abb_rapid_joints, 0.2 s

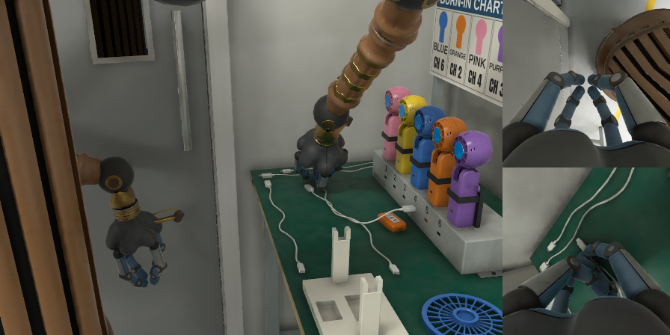R joints -3 87 -138 80 41 -15 -107, 695 225 815, 30 50 -81, -42 -70 -58, 0, tips 0 35 115, 9 -1 176, 0 -7 140, -8 1 175. L joints -34 -54 11 127 5 -66 137, 205 281 670, 16 0 -99, 34 -94 6, 16, tips 0 18 179, 18 0 178, 0 -18 179, -17 0 178. Torso joints 423. Base. Camera -193 -755 1386, 52 76 -38, 81 -58 -4
T_ROB_R: MoveAbsJ [-2.8,87.0,-137.7,79.7,41.1,-15.3,-107.3], vmax, fine, tool0;
T_ROB_R: g_MoveTo 0.0;
T_ROB_R: Set_thumb [0.0,34.7,114.6];
T_ROB_R: Set_index [9.4,-0.7,175.9];
T_ROB_R: Set_middle [0.0,-7.1,139.7];
T_ROB_R: Set_ring [-8.4,0.7,175.1];
T_ROB_L: MoveAbsJ [-34.4,-53.8,11.1,127.0,5.1,-65.7,136.6], vmax, fine, tool0;
T_ROB_L: g_MoveTo 15.8;
T_ROB_L: Set_thumb [0.0,17.5,178.5];
T_ROB_L: Set_index [17.5,0.0,178.5];
T_ROB_L: Set_middle [0.0,-17.9,178.9];
T_ROB_L: Set_ring [-17.4,0.0,178.3];
Set_torso [422.8];
Set_base [0.0,0.0,0.0];

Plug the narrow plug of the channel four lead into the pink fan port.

T_ROB_R: MoveAbsJ [-2.9,87.0,-137.8,79.7,41.2,-15.2,-107.4], vmax, fine, tool0;
T_ROB_R: Set_thumb [0.0,33.8,118.9];
T_ROB_R: Set_index [-0.5,0.0,170.0];
T_ROB_R: Set_middle [0.0,-12.8,130.4];
T_ROB_R: Set_ring [3.5,3.7,167.1];
T_ROB_L: g_MoveTo 15.7;
T_ROB_L: Set_thumb [0.0,17.4,178.5];
T_ROB_L: Set_index [17.8,0.0,178.6];
T_ROB_L: Set_middle [0.0,-17.8,178.6];
T_ROB_L: Set_ring [-17.7,0.0,178.4];
